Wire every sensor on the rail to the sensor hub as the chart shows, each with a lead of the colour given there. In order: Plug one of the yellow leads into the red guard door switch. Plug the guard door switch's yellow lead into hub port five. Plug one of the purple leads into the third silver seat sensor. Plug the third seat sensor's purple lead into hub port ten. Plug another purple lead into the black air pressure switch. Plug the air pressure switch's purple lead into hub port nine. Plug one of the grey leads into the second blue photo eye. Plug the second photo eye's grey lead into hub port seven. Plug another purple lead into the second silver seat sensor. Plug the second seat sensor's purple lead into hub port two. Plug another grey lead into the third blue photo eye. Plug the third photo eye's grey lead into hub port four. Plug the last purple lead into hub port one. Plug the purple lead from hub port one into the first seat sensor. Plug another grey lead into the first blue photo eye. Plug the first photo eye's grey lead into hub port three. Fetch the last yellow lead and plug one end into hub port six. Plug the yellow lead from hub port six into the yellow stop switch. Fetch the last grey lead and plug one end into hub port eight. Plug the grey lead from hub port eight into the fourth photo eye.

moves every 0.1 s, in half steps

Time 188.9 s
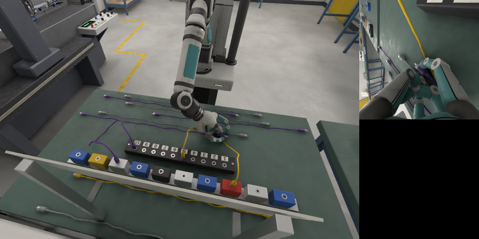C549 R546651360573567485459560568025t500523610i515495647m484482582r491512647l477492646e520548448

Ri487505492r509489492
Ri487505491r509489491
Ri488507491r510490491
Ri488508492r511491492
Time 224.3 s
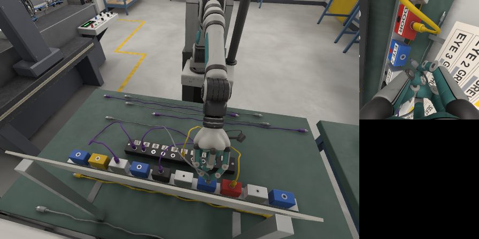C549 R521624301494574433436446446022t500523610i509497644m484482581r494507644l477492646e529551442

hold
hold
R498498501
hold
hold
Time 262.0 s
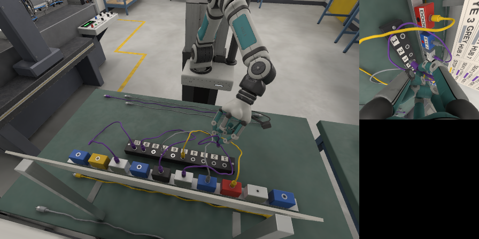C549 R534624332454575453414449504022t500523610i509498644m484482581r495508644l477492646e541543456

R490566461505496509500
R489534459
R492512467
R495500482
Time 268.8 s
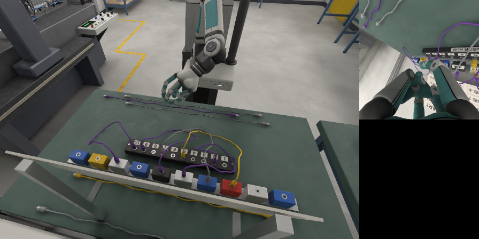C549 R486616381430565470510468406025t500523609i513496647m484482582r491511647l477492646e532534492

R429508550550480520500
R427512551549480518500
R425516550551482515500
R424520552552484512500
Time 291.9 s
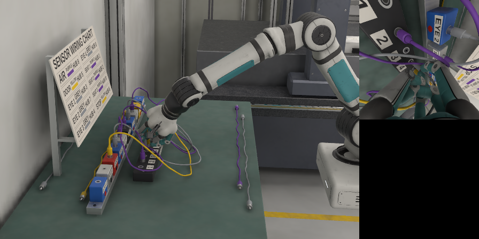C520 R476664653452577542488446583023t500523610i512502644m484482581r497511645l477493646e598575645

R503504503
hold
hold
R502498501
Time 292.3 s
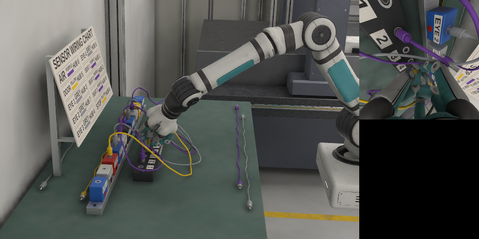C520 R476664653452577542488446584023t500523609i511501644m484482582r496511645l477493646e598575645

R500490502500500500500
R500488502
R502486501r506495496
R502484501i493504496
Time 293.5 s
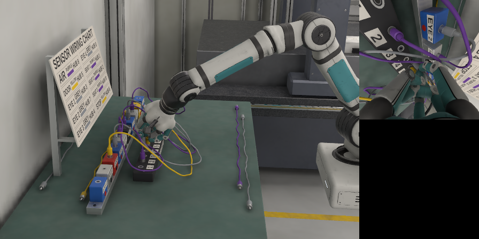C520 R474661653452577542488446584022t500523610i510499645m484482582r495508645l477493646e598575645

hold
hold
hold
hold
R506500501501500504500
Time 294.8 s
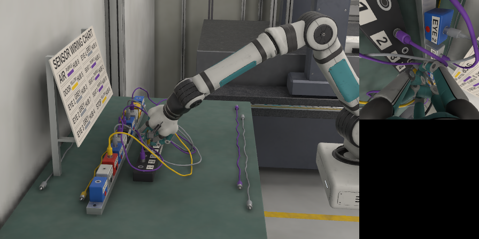C520 R476663652449574544490444582021t500523609i510499645m484482582r495508645l477493646e599574645

R524498521
R518496516
R506496507
R493498496
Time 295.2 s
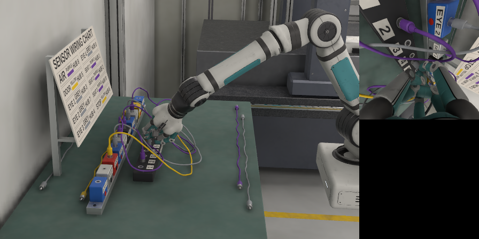C520 R479663655449574544490444582022t500523610i510499645m484482582r495508645l477493646e602573646

R487500489
R491498490
hold
R502500501
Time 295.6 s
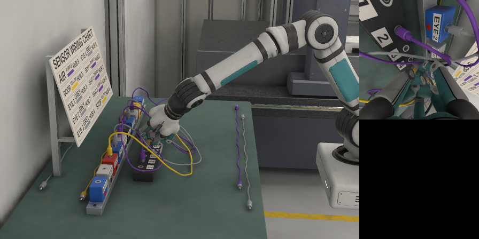C520 R477663653449574544490444582021t500523610i510499645m484482582r495508645l477493646e600574645

R502504501
R502506501
R504508499
R504510499
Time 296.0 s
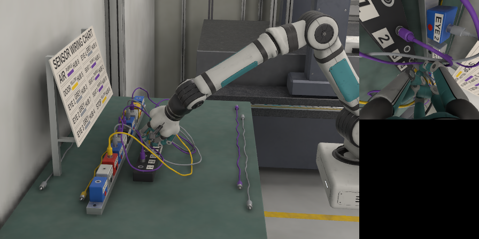C520 R477664653449574544490444582022t500523610i510500645m484482582r496509645l477493646e599574645

R504510499
R506512501
R506516501r505493495
R506516501r504492495
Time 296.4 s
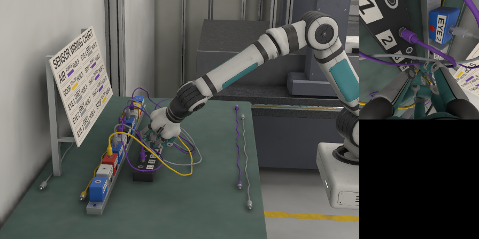C520 R478666652449574544490444582023t500523610i512502645m484482581r497511645l477493646e599574645

R506518501i491500496
R504520501r503490495
R504522501
hold
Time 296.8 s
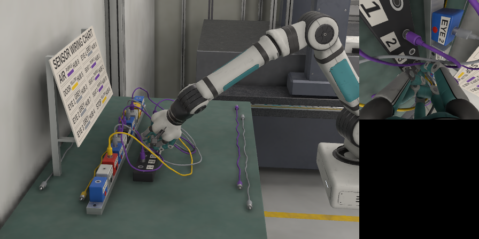C520 R479667652448573544490444582024t500523609i512503645m484482582r497512645l477493646e599574644

R503514503
hold
R501510504
R496500509
R493492512
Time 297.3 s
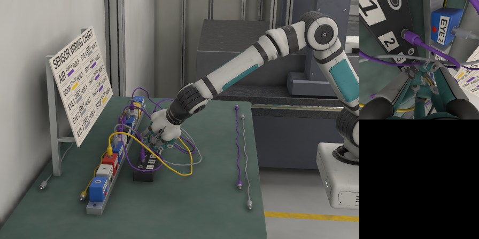C520 R478667652449574544490444582023t500523610i511502645m484482581r496511645l477493646e599574645

R494492510
hold
Ri494504496r506495495
hold
Ri507498500r496506500
hold
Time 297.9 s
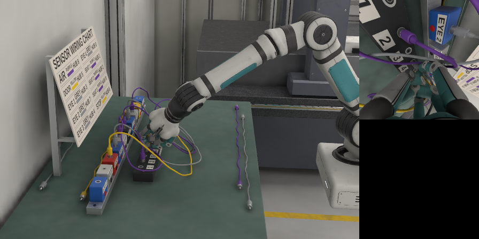C520 R477666653449574544490444582022t500523610i510498645m484482582r494508644l477493646e599575645

Rr496505500
Ri505498501r497504501
Ri500499501r500501501
Ri498499501r501499501
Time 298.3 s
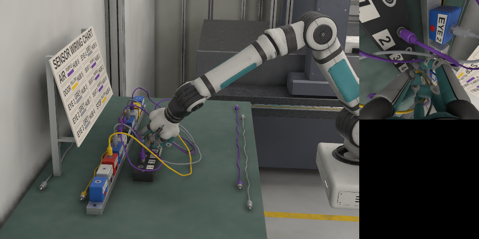C520 R477666653449574544490444582026t500523609i516496645m484482582r490513645l477493646e599575645

Ri498500501r502498501
Ri498500501r501498501
hold
hold
R521486487
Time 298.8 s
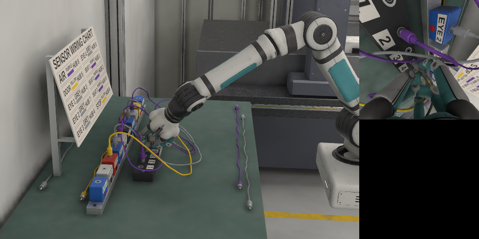C520 R477666653449574544490444582025t500523610i514496647m484482582r491511646l477493646e599575645

R542472469498500500500
R563452454485506497500
R576440449470512495500
R583448453458516489500
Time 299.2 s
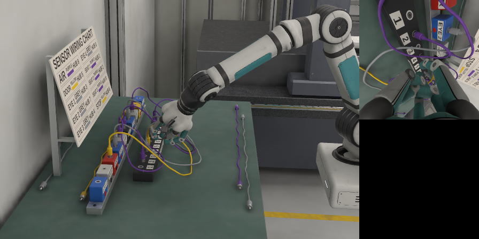C520 R490657643452579538493454588025t500523609i513496647m484482582r491511646l477493646e611569645

R583466462451520483500
R577478469450522479500
R574486476450522479500
R569490479448520480500
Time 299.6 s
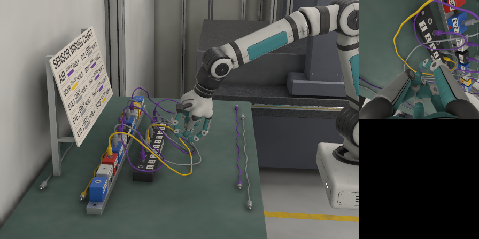C520 R505652636465592516502484599025t500523610i513496647m484482582r491511646l477493646e623564650

R566492482448520480500
R564494483448520480500
R562500483448520480500
R560506484448520480500
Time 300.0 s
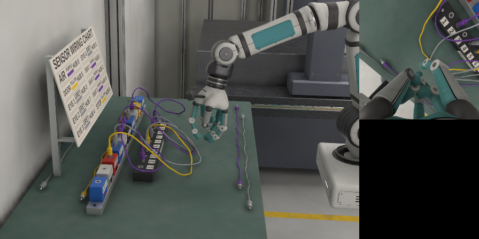C520 R521652630480596480520524595025t500523610i513496647m484482581r491511646l477493646e631563653

R560512486449520477500
R560520486449522477500
R558528486449522477500
R555538489453522476500
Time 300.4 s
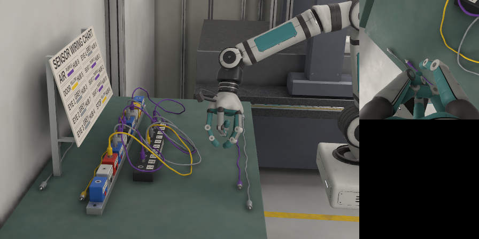C520 R535656625489584448540552575025t500523609i513496647m484482582r491511646l477493646e635562655

R551546490457522475500
R545550489465520475500
R539548491473516480500
R529538493482510486500
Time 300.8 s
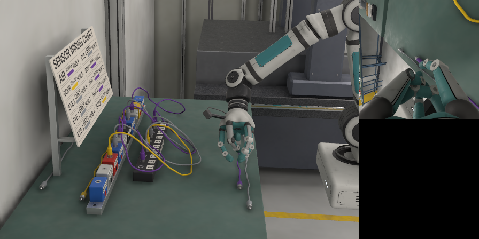C520 R544666622493569428560561552025t500523610i513496647m484482581r491511646l477493646e630563656

R521528495492506494500
R514516497
hold
hold
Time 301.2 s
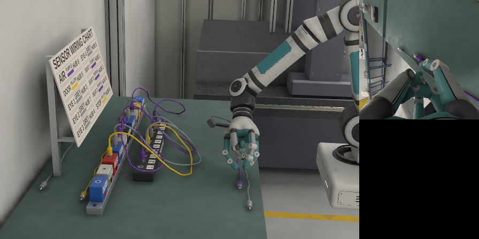C520 R547670621493567426563561548025t500523609i513496647m484482582r491511646l477493646e629563656

hold
R501508485500496500500
R499518471500494500500
R497528472
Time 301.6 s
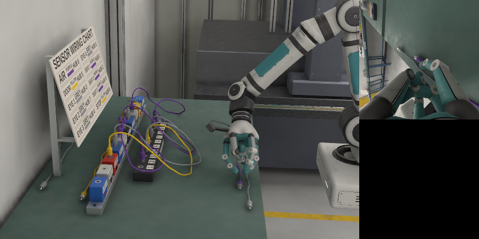C520 R547673617495567426562560550025t500523610i513496647m484482581r491511646l477493646e627564656

R499534480500498498500
R502532489
R502524500
R502512501
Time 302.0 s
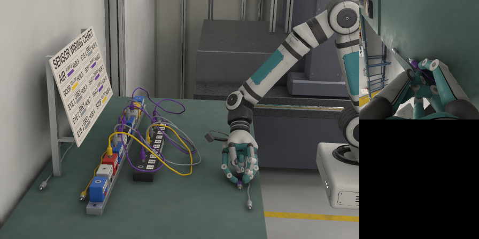C520 R547679614496567426562560551024t500523609i512495646m484482582r491510646l477493646e621565656

R502504501i502501501r501501501
Ri504504502r503504502
Ri506505502r504506502
Ri493508496r510496497
Ri488509491r512491491
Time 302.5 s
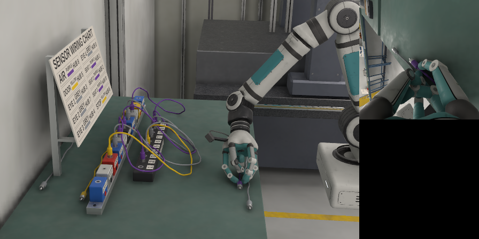C520 R547679615496567426562560550022t500523610i509496645m484482581r494507645l477493646e621565656

Ri489507492r510492492
Ri494506495r507496495
Rr508497496
Ri495506496
Rr507498496
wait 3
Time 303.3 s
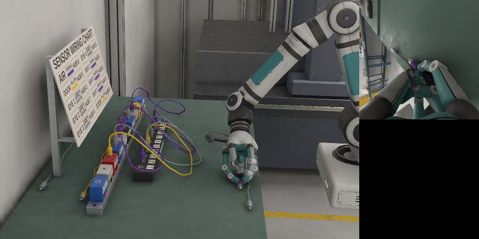C520 R547679614496567426562560551021t500523610i508496644m484482582r494507644l477493646e620565656

R499472502
R493440504500504500500
R477410506502510501500
R457398508502518500500r506495496
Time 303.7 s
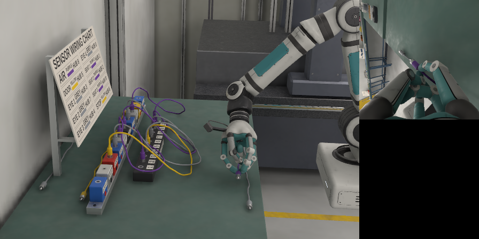C520 R544668615493567426564560549022t500523609i509498644m484482582r495509644l477493646e628563656

R429404511499524496500
R407418514496526493500
R393432517495526489500
R389440518496526491500
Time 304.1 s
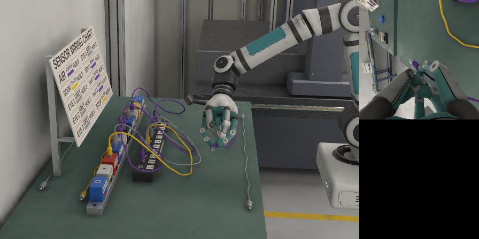C520 R524650618483567428575556535022t500523610i509498644m484482582r495509644l477493646e626564656

R387442519497522497500
R389440518500516502500
R395444517509506510500
R404452513517496519500
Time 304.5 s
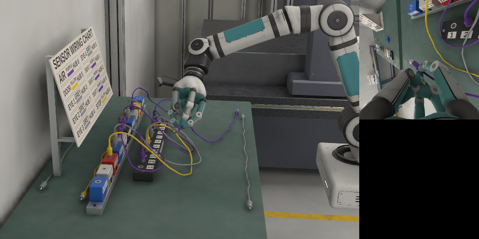C520 R499638621475569432578556528022t500523610i509498644m484482581r495509644l477493646e613567657

R432466508530486522500
R461478501542478523500
R477484499548476521500
R483490498550476521500
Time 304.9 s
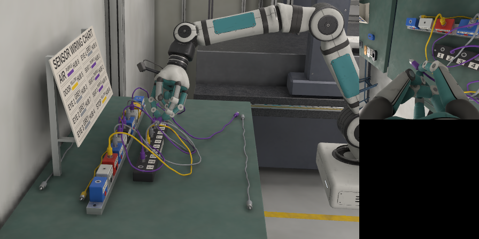C520 R488633622473582449563555554022t500523609i509498644m484482582r495509644l477493646e607570655

R483494498550476519500
R485498499551476517500
R487506499551474515500
R491510498550474513500
